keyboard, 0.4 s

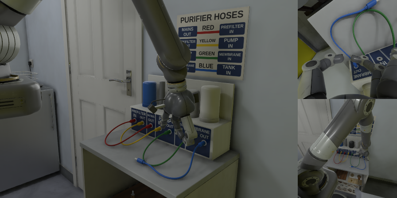R 118 293 724, 17 98 10, -26 -5 96, 18, tips 0 -22 158, 30 124 157, 0 19 160, -30 125 157. Camera 394, 0 21 98, 100 0 0

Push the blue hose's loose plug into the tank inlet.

> a42 f2 s17 i1 e27 j12
